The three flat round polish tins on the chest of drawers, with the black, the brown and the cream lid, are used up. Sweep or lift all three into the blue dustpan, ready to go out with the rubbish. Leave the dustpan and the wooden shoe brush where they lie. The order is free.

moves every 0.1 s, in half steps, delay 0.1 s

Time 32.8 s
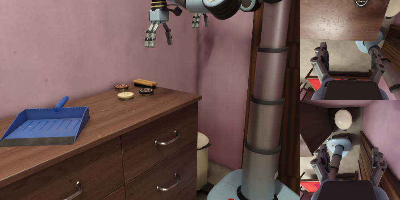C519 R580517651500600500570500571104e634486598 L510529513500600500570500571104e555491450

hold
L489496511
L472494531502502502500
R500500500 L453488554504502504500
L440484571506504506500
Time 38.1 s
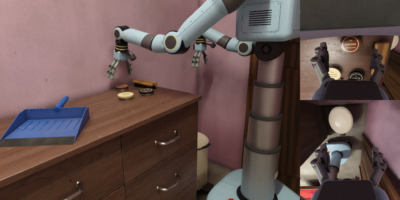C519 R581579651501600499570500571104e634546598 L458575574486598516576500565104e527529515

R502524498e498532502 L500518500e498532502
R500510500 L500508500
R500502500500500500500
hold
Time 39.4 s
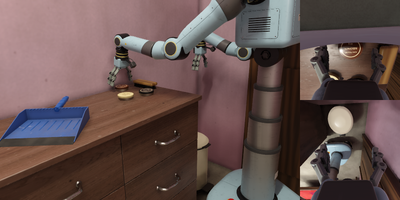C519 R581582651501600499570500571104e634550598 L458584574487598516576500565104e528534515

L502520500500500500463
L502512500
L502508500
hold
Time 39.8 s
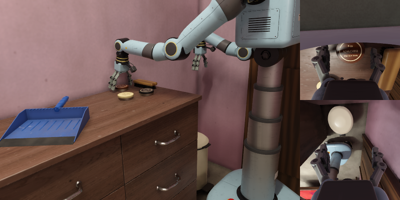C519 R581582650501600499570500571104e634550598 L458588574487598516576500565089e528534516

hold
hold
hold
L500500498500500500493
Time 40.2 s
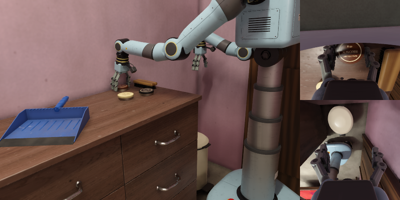C519 R581582650501600499570500571104e634550598 L458588574487598516576500565074e528534516

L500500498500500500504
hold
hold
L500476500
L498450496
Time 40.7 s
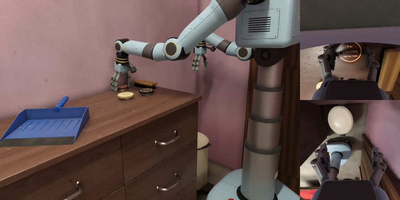C519 R581582650501600499570500571104e634550598 L458588574487598516576500565074e528534515

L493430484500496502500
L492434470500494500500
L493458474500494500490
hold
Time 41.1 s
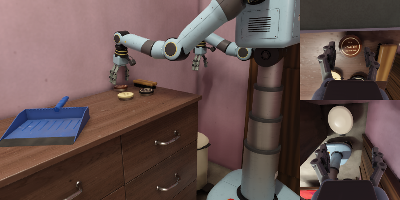C519 R581582650501600499570500571104e634550598 L457576570485598515574501567074e526534512

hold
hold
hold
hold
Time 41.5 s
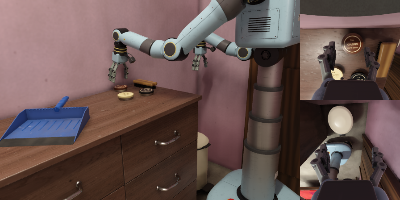C519 R581582650501600499570500571104e634550598 L456575570485598515574501568074e526534512

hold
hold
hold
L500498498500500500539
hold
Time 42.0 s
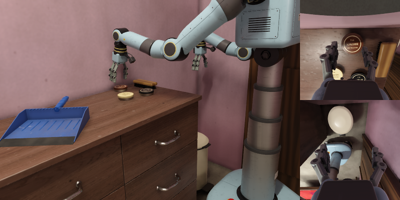C519 R581582650501600499570500571104e634550598 L456575570485598515574501568065e526534512

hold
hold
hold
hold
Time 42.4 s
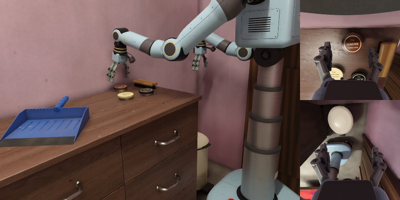C519 R581582650501600499570500571104e634550598 L456575570485598515574501568104e526534512

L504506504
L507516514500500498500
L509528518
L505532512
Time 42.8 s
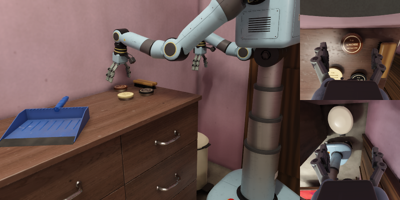C519 R581582650501600499570500571104e634550598 L457577571486598515574500568104e527533514

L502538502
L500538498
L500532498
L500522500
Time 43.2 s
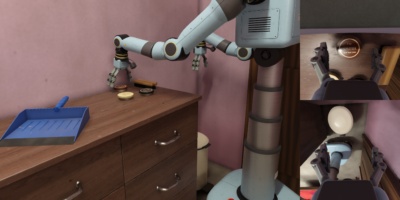C519 R581582650501600499570500571104e634550598 L457585572487598515574500568104e527534514

L502514500502500500460
L500508500502500500460
L500506498500500500460
L500502498500500500466
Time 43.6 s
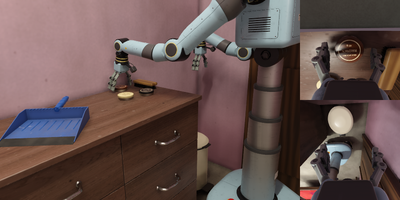C519 R581582650501600499570500571104e634550598 L457588572487598516574499568089e528534514

L502500500
hold
hold
hold
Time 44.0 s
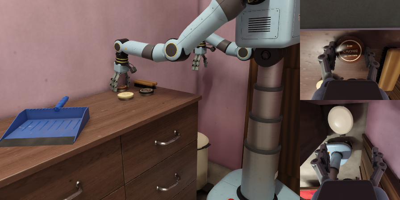C519 R581582650501600499570500571104e634550598 L457588572487598516574499568073e528535514

hold
L500476498
L500450496498500502500
L495430482498498502500
L492432468500494500500
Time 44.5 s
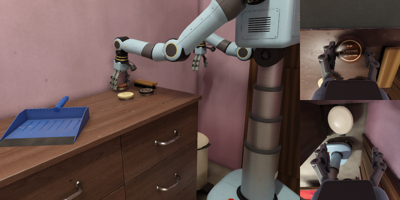C519 R581582650501600499570500571104e634550598 L457582572486598515574500568073e527535513

L491454472
L497480486
L500496498498500500500
hold
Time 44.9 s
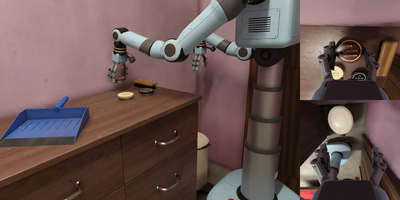C519 R581582650501600499570500571104e634550598 L456575567486598515572500569073e526535511

hold
hold
hold
L493498474500494500500
L487496447500490500500
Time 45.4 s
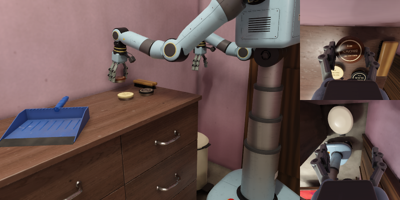C519 R581582650501600499570500571104e634550598 L456575567486598514572500570073e526535510

L480498415502486500500
L477500397502484500500
L474500383500482500500
L472496380500484500500
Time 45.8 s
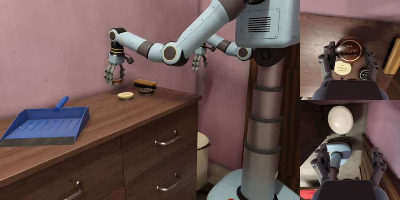C519 R581582650501600499570500571104e634550598 L452575550484598514564500577073e523538494

L470494380500484498500
L468494382500482498500
L468496382498482500500
L470498382498482500500
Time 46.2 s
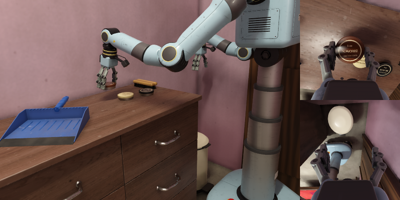C519 R581582650501600499570500571104e634550598 L446574527483598512555500584073e520536474

L470500382500484500500
L470500382500484500500
L468500382500482500500
L468498382500482500500
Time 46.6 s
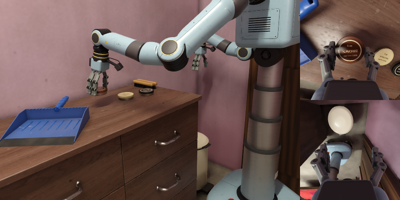C519 R581582650501600499570500571104e634550598 L440574503481598509545500589073e518529456

L470498380500482500500
L472498378498482502500
L474496379498482502500
L476494381500484500500
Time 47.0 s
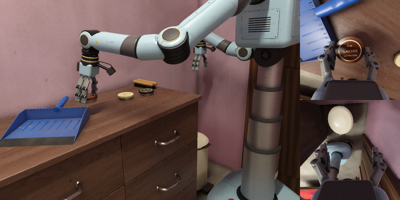C519 R581582650501600499570500571104e634550598 L434574479480598507533500594073e518520442

L476494381500484500500
L474496383500482500500
L474500389498482502500
L475504399498482502500
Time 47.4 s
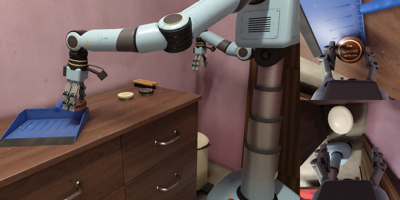C519 R581582650501600499570500571104e634550598 L428574456480598505522499598073e517511435

L480514423498486502500
L487522449498490500500
L493520478498494500500
L498508494
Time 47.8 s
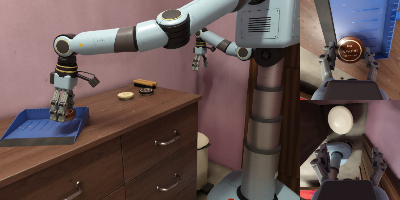C519 R581582650501600499570500571104e634550598 L425577441479598503513500599073e515511438

hold
hold
hold
hold
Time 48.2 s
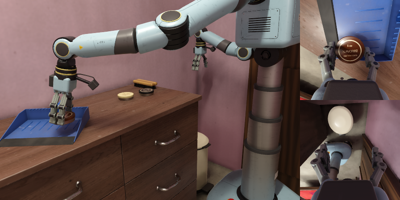C519 R581582650501600499570500571104e634550598 L425577441479598502512501599073e516511437

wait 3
L502516502502500500500
L504532500
L506542500
L504536498
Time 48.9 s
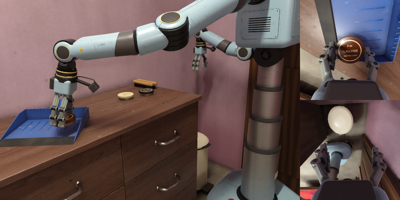C519 R581582650501600499570500571104e634550598 L425581441479598503513499599073e516514439

L502528500
L502520500
L502512502
L500506498500500500514
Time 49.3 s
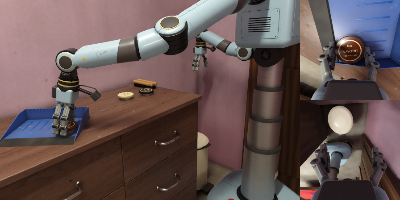C519 R581582650501600499570500571104e634550598 L425587441479598503512500599073e516516441

L500504500500500500513
hold
hold
L502498500
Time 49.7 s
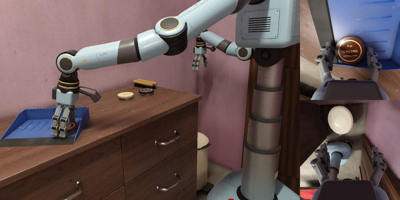C519 R581582650501600499570500571104e634550598 L425588441479598503512500599086e515516442

hold
hold
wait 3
L500498498
hold
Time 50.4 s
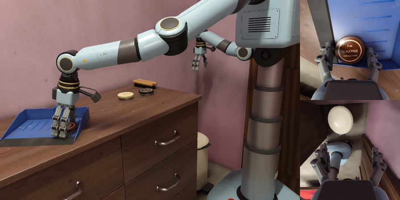C519 R581582650501600499570500571104e634550598 L425588441479598503512500599086e515516442

hold
hold
L502476500
L502452502500502500500
L502426504500512502500
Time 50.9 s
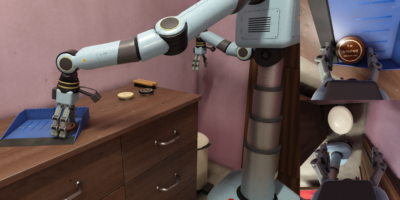C519 R581582650501600499570500571104e634550598 L425585441479598503512500599086e516514439

L505414510502522502518
L513408525502532502500
L524412543502538502500
L535430568500542498500
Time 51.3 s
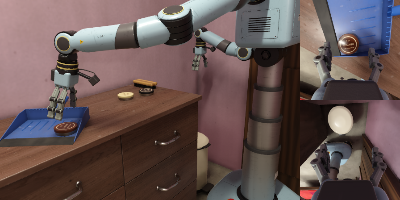C519 R581582650501600499570500571104e634550598 L427569444478597506528500596104e518502428

L542450584500542496500
L543464594502542494500
L543470594502542494500
L543472594504542496500
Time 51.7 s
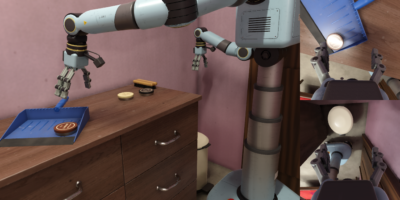C519 R581582651501600499570500571104e634550598 L435559461482598511554500584104e518496425

L545474594504540500500
L543476594506540502500
L543478596508542506500
L541480596510542506500
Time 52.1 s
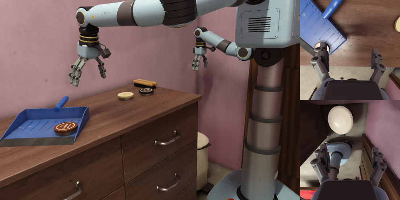C519 R581582650501600499570500571104e634550598 L443554479486597518575499566104e518498426

L543478592508540506500
L543474592508540504500
L543474592506540502500
L539474592506542502500
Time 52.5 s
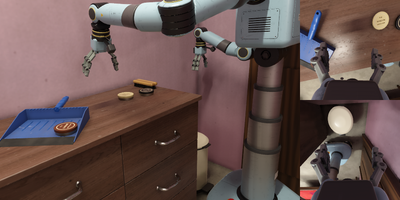C519 R581582650501600499570500571104e634550598 L451549498488596526590500543104e517507432

L537476592504542500500
L537476592504540500500
L541476592504540500500
L542476588504540500500
